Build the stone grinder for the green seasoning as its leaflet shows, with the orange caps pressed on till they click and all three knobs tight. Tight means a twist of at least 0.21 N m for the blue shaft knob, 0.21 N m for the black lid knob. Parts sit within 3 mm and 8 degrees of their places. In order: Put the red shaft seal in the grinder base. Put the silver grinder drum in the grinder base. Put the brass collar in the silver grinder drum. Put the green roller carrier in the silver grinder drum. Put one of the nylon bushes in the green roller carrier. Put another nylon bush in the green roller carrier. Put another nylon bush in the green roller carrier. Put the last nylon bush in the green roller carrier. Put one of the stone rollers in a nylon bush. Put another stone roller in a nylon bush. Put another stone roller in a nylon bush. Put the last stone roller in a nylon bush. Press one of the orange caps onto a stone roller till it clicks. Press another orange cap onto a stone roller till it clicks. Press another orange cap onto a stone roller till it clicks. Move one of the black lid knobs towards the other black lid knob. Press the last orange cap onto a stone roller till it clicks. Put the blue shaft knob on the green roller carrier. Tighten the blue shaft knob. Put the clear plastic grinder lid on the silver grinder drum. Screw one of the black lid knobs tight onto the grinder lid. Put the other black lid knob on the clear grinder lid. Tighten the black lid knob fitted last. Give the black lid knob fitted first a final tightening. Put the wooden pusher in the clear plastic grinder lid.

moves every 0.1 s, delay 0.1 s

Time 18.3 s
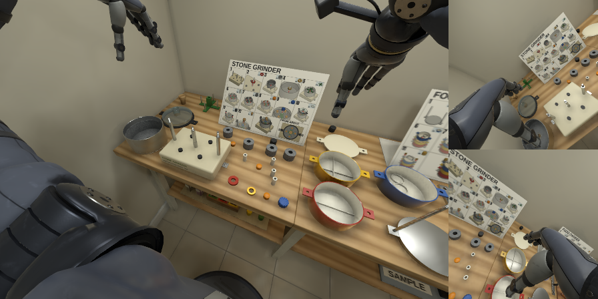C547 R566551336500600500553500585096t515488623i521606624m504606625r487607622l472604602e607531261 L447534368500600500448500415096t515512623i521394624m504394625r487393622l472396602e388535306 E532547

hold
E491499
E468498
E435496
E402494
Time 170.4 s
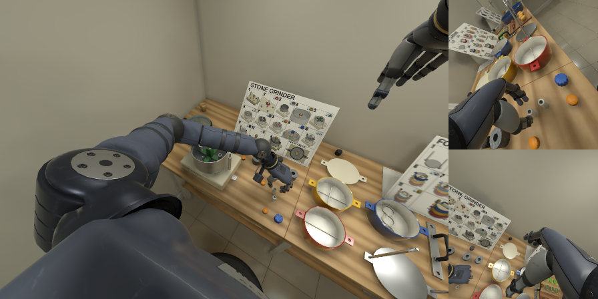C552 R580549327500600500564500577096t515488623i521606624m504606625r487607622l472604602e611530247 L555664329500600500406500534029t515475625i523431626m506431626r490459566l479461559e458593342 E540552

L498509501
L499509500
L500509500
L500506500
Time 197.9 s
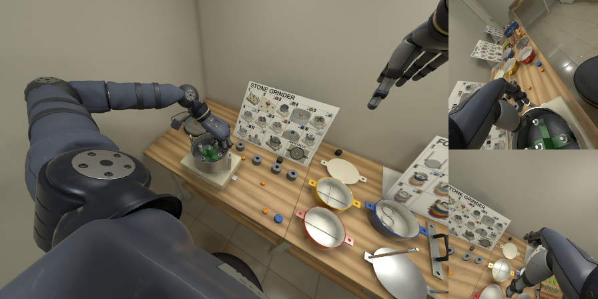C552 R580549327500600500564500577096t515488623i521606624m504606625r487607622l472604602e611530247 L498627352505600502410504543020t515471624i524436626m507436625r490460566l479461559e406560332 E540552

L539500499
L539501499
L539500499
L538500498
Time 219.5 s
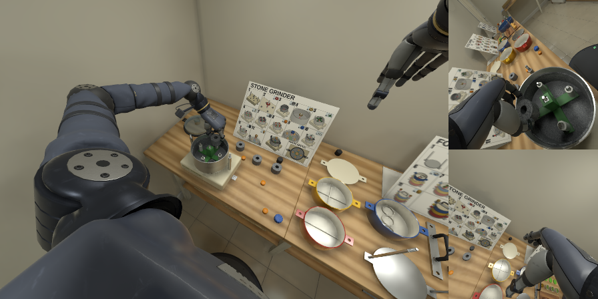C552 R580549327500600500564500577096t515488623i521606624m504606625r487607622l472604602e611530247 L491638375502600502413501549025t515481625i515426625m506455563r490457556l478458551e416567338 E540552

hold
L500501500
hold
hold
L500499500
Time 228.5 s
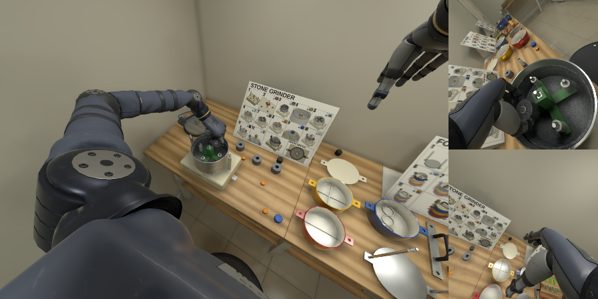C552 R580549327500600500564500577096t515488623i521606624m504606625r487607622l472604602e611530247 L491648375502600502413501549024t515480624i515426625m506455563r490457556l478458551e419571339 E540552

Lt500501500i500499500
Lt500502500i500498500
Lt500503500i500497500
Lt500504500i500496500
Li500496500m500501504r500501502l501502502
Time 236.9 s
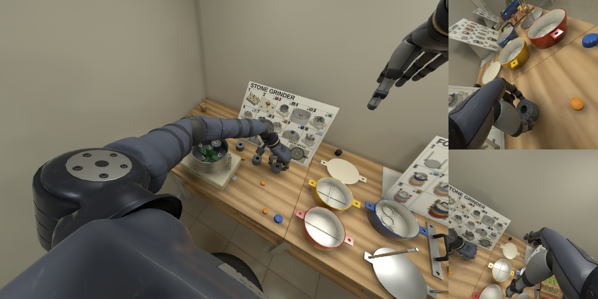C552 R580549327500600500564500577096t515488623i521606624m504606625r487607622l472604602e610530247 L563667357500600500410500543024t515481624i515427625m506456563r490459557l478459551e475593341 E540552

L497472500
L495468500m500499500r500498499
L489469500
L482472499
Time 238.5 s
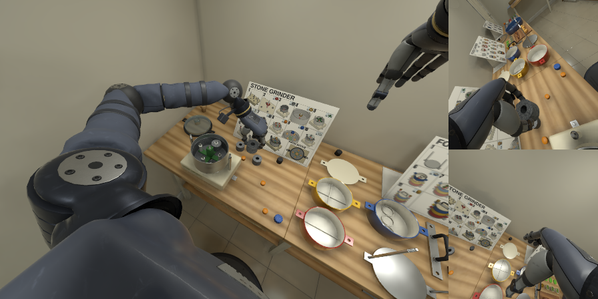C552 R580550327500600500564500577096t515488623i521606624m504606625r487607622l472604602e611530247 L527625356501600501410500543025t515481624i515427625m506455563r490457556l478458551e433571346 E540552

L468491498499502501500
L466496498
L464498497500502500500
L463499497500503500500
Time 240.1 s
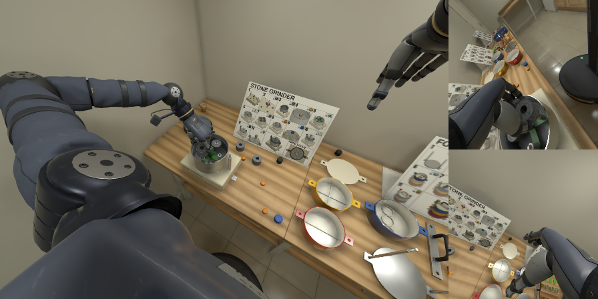C552 R580550327500600500564500577096t515488623i521606624m504606625r487607622l472604602e611530247 L478629352500600500415500552025t515481624i515427625m506455563r490457556l478458551e400553326 E540552

L500500500
hold
hold
L499501500
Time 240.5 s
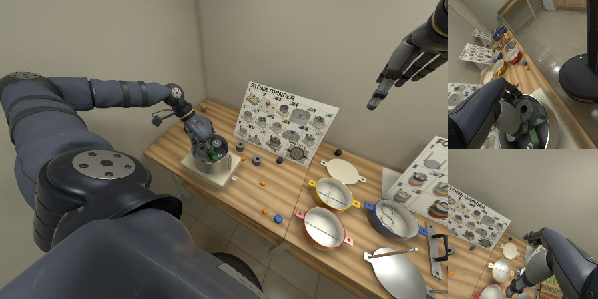C552 R580550327500600500564500577096t515488623i521606624m504606625r487607622l472604602e611530247 L479629353500600500415500552025t515481624i515427625m506455563r490457556l478458551e400553326 E540552

L499502500500500499500
L498504500501500498500
L498505500
L498505500501500499500
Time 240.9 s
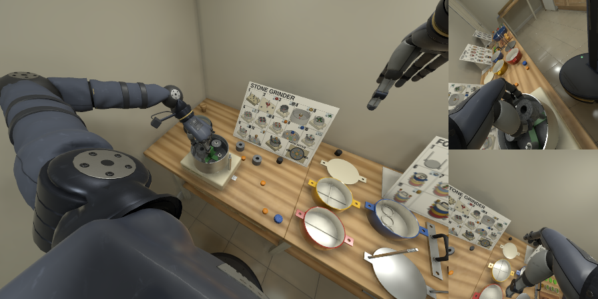C552 R580550327500600500564500577096t515488623i521606624m504606625r487607622l472604602e611530247 L478631353501600501415501552025t515481624i515427625m506455563r490457556l478458551e400553326 E540552

L500505500
L500505500
L500505499
L500504499
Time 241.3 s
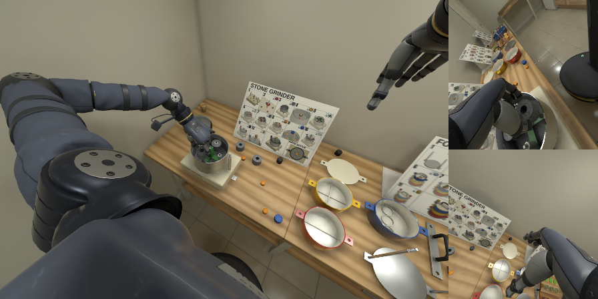C552 R580550327500600500564500577096t515488623i521606624m504606625r487607622l472604602e611530247 L478633353502600502415501552025t515481624i515427625m506455563r490457556l478458551e400553326 E540552

L500504499
L500505500
L500505500
L500505500
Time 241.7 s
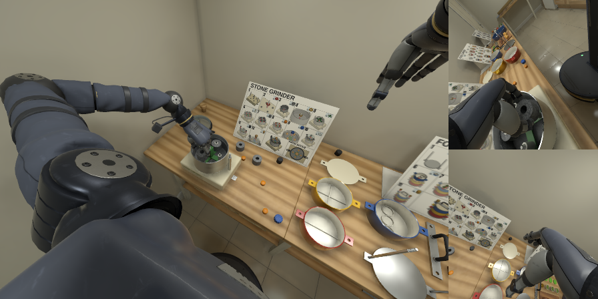C552 R580550327500600500564500577096t515488623i521606624m504606625r487607622l472604602e611530247 L478636353502600502415501552025t515481624i515427625m506455563r490457556l478458551e401554326 E540552

L500505500
L500505499
L500505499
L500505500
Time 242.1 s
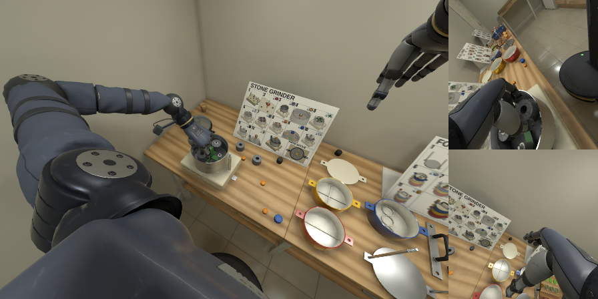C552 R580550327500600500564500577096t515488623i521606624m504606625r487607622l472604602e611530247 L478639353502600502415501552025t515481624i515427625m506455563r490457556l478458551e401555327 E540552

L500505500
L500499500
hold
hold
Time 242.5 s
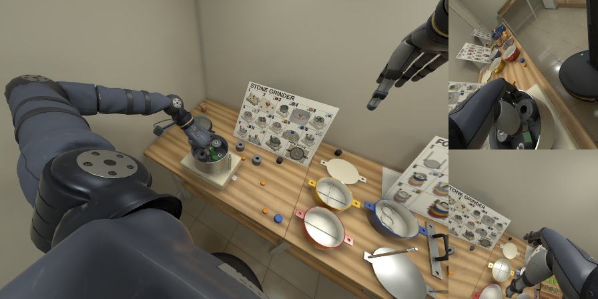C552 R580550327500600500564500577096t515488623i521606624m504606625r487607622l472604602e611530248 L478638353502600502415501552025t515480624i515427625m506455563r490457556l478458551e401555327 E540552

hold
hold
hold
hold
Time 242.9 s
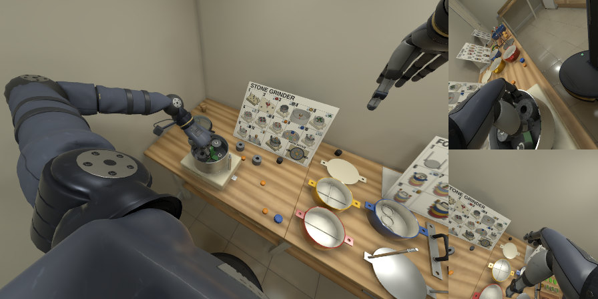C552 R580550327500600500564500577096t515488623i521606624m504606625r487607622l472604602e611530247 L478639353502600502415501552025t515480624i515427625m506455563r490457556l478458551e401555327 E540552

L500501500
hold
L500501500
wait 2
L500500500
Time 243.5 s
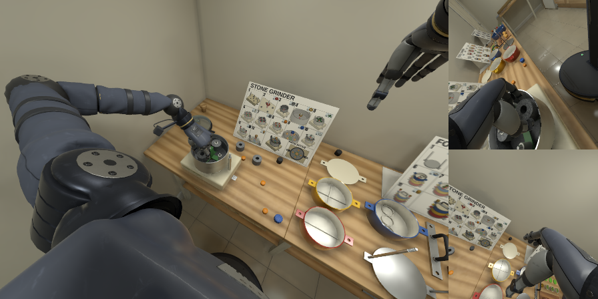C552 R580550327500600500564500577096t515488623i521606624m504606625r487607622l472604602e611530248 L478639353502600502415501552025t515480624i515427625m506455563r490457556l478458551e401555327 E540552

L500499499t502482496
hold
L500498501
L499499501
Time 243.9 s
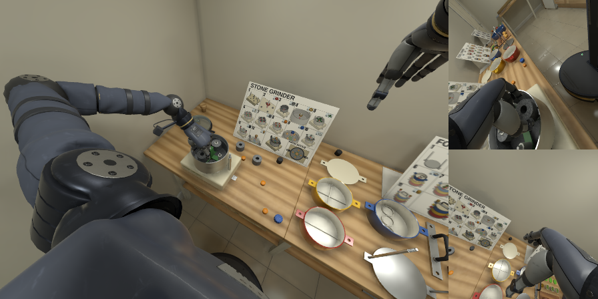C552 R580550327500600500564500577096t515488623i521606624m504606625r487607622l472604602e611530247 L477638353502600502415501552025t516480624i515427625m506455563r490457556l478458551e401555327 E540552

L499500501
L500502500
hold
L500502500
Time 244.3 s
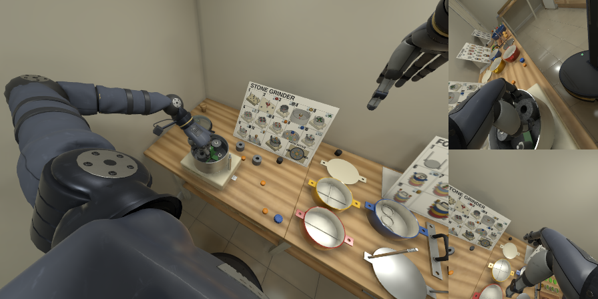C552 R580550327500600500564500577096t515488623i521606624m504606625r487607622l472604602e611530247 L477639353502600502415501552025t516480624i515427625m506455563r490457556l478458551e401555327 E540552

L500502499
L501500500
L501499502
hold
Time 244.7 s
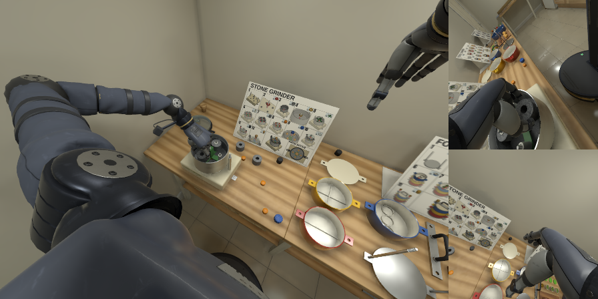C552 R580550327500600500564500577096t515488623i521606624m504606625r487607622l472604602e611530247 L477639353502600502415501552025t516480624i515427625m506455563r490457556l478458551e401555327 E540552

L500501500
L500502499
hold
L500501500
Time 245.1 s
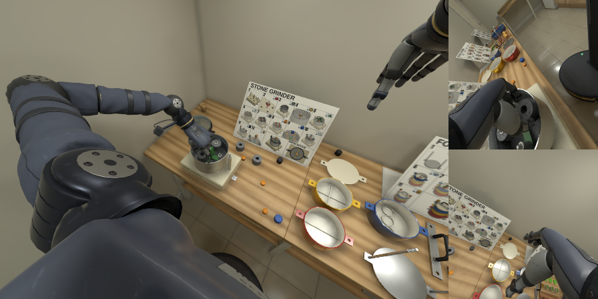C552 R580550327500600500564500577096t515488623i521606624m504606625r487607622l472604602e611530247 L477639353502600502415501552025t516480624i515427625m506455563r490457556l478458551e401556327 E540552

L500501500
L500501500
L500501500
L500502500
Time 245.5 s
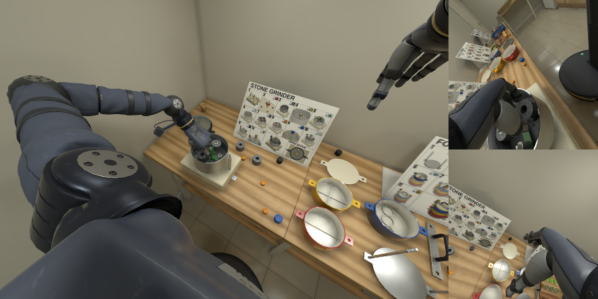C552 R580550327500600500564500577096t515488623i521606624m504606625r487607622l472604602e611530247 L477640353502600502415501552025t516480624i515427625m506455563r490457556l478458551e402556327 E540552

L500502499
L500502499
L501501500
L501501500t500482497
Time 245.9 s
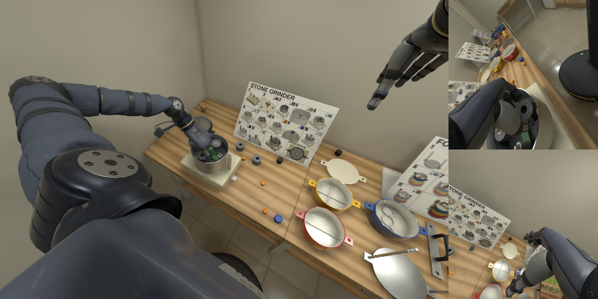C552 R580550327500600500564500577096t515488623i521606624m504606625r487607622l472604602e611530247 L477641353502600502415501552025t516480624i515427625m506455563r490457556l478458551e402556328 E540552

L500501500
L500502500
L500502500
L500502499
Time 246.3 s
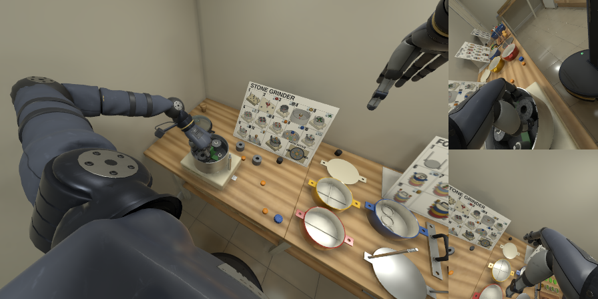C552 R580550327500600500564500577096t515488623i521606624m504606625r487607622l472604602e611530247 L478642353502600502415501552025t515480625i515427625m506455563r490457556l478458551e402557328 E540552

L500501499
L500501499
L500502500
L500502500
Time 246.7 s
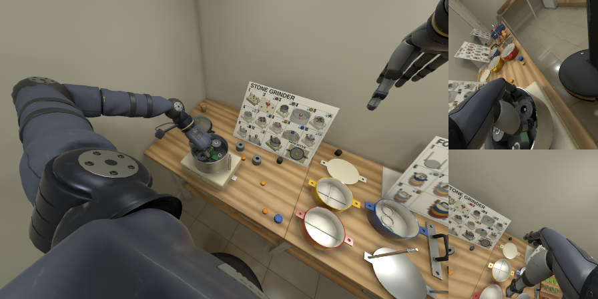C552 R580550327500600500564500577096t515488623i521606624m504606625r487607622l472604602e611530247 L478643353502600502415501552025t515480625i515427625m506455563r490457556l478458551e402557328 E540552

L500501500
L500501500
L500502499
hold
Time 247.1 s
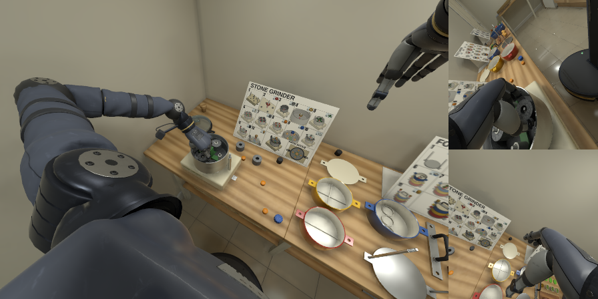C552 R580550327500600500564500577096t515488623i521606624m504606625r487607622l472604602e611530247 L478644353502600502415501552025t515480625i515427625m506455563r490457556l478458551e403558328 E540552

L500501500
L500501500
L500502500
L500502500
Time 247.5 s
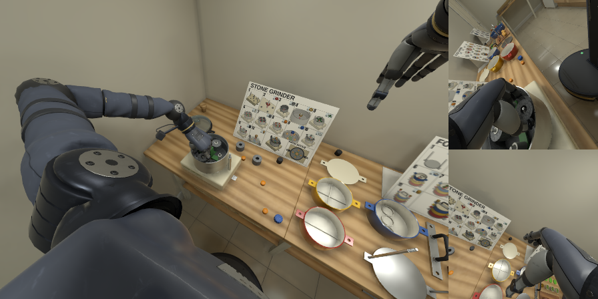C552 R580550327500600500564500577096t515488623i521606624m504606625r487607622l472604602e611530247 L478645353502600502415501552025t515480625i515427625m506455563r490457556l478458551e403558328 E540552

L500502500
hold
L501501500
L501502500
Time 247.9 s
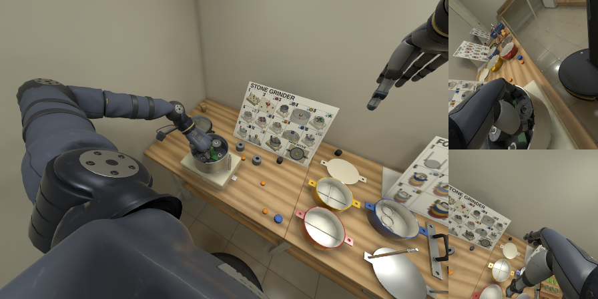C552 R580550327500600500564500577096t515488623i521606624m504606625r487607622l472604602e611530247 L478646353502600502415501552025t515480625i515427625m506455563r490457556l478458551e403558329 E540552

L500502499
L500501499
L500501500
L500502500
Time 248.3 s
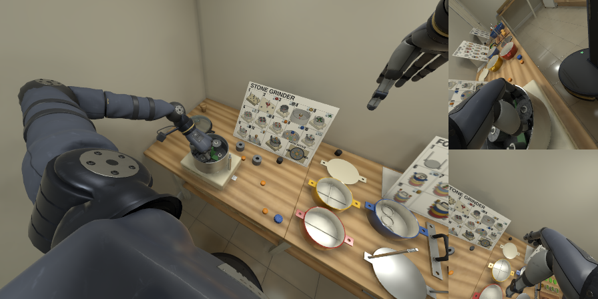C552 R580550327500600500564500577096t515488623i521606624m504606625r487607622l472604602e611530247 L478647353502600502415501552025t515480625i515427625m506455563r490457556l478458551e403559329 E540552

hold
L500501499
L500502500
L500502500499500500500
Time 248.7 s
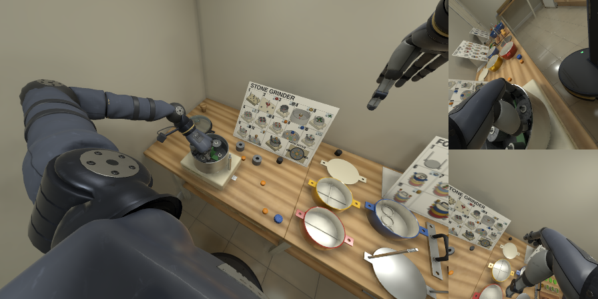C552 R580550327500600500564500577096t515488623i521606624m504606625r487607622l472604602e611530247 L478648353502600502415501552025t515480625i515427625m506455563r490457556l478458551e403559329 E540552

L500502500
L500502500
L500502500
L500503500
L500502500
hold
L500502500501500500500
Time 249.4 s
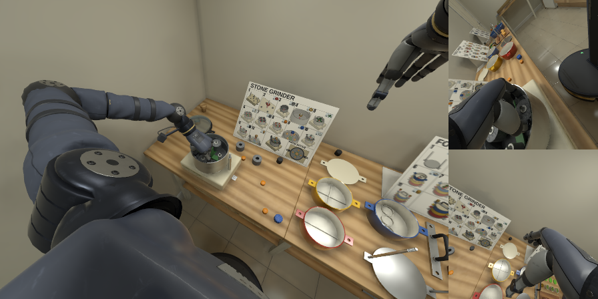C552 R580550327500600500564500577096t515488623i521606624m504606625r487607622l472604602e611530248 L478648354502600501415501552025t515480625i515427625m506455563r490457556l478458551e404560330 E540552

L500501500
hold
hold
L500500500
hold
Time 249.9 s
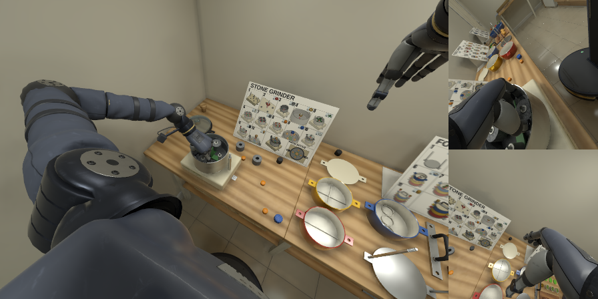C552 R580550327500600500564500577096t515488623i521606624m504606625r487607622l472604602e611530247 L478648354502600502415501552025t515480625i515427625m506455563r490457556l478458551e404559329 E540552

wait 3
Lt501490498i501510498
Lt500499500i500501500
Lt500501500i500499500
Lt500503500i500498500
Lt500503500i500497500
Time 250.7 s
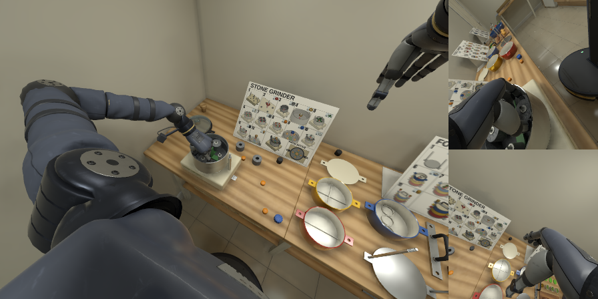C552 R580550327500600500564500577096t515488623i521606624m504606625r487607622l472604602e611530247 L478648353502600502415501552027t515482625i515425625m506455563r490457556l478458551e403559329 E540552

Lt500506500i500495500m500501502r500501502l500501501
Lt500504500i500497500m500501506r500502504l501502503
Lt500502500m500502507r500503505l501502506
Li500499500m500501507r500501506
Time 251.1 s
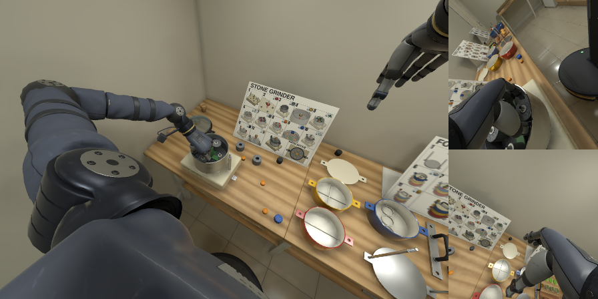C552 R580550327500600500564500577096t515488623i521606624m504606625r487607622l472604602e611530247 L478648353502600502415501552033t515486625i515421625m506456567r490458559l479460553e404559329 E540552

Lm500500505
Lt501500499m500500504r500499503l500500502
Li500499500r500500502l500500502
Lm500500501
Lr500501501
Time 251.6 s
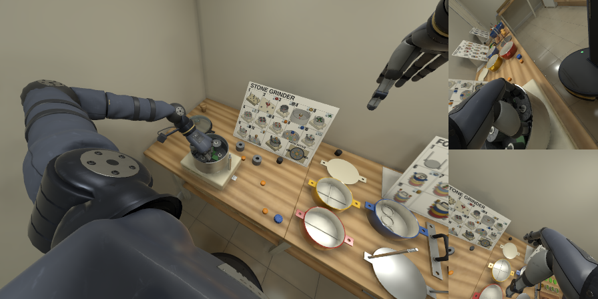C552 R580550327500600500564500577096t515488623i521606624m504606625r487607622l472604602e611530247 L478648353502600502415501552031t515485624i515421625m506457574r490459565l479460559e403559329 E540552

Li500499500r500501501
L500498500l500501501
L500494500t501502501i500498500
L500487499i500499500
L499479499
L500472500i500501500
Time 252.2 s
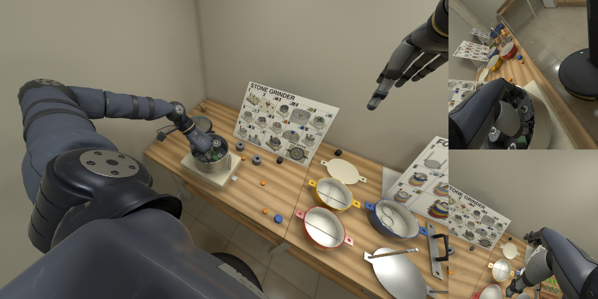C552 R580550327500600500564500577096t515488623i521606624m504606625r487607622l472604602e611530247 L478645353502600502415501552034t515487624i515419625m506457574r491460566l479461560e403558329 E540552

L500467500t500499500
L503468501500498500500
L508473502500495500500
L515482503499492500500
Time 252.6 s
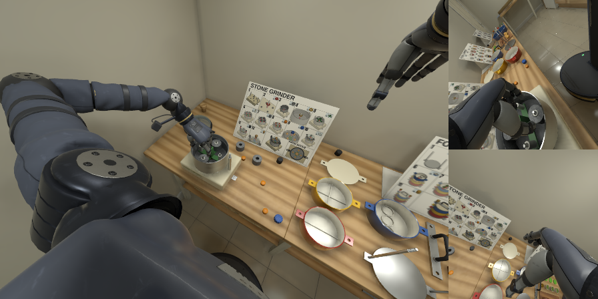C552 R580550327500600500564500577096t515488623i521606624m504606625r487607622l472604602e611530247 L479631354502600502414501550033t516487625i515420625m506457574r491460566l479461560e400553325 E540552

L522492506499487500500
L527499508500483500500
L529501508500482500500
L529500507500482500500
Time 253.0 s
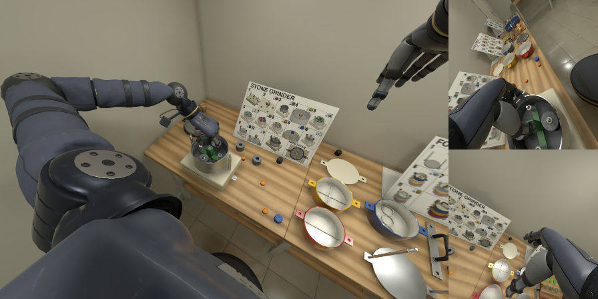C552 R580550327500600500564500577096t515488623i521606624m504606625r487607622l472604602e611530247 L487627356501600502406501535033t516486625i515420625m506457574r491460566l479461560e401555327 E540552

L529500507500482500500
L529500507500482500500
L529500507500482500500
L529500507500482500500
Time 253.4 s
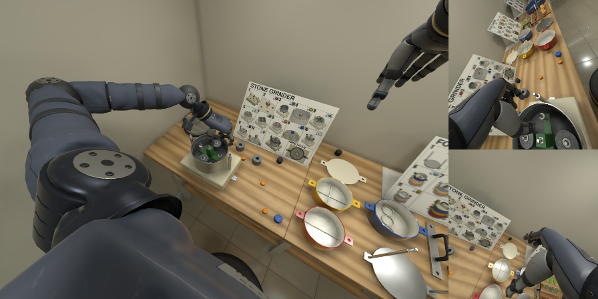C552 R580550327500600500564500577096t515488623i521606624m504606625r487607622l472604602e611530247 L499628359500600501400500508033t516486625i515420625m506457574r491460566l479461560e406560332 E540552

L529500507500482500500
L529500507499481500500
L529500507499481500500
L528501507500482500500
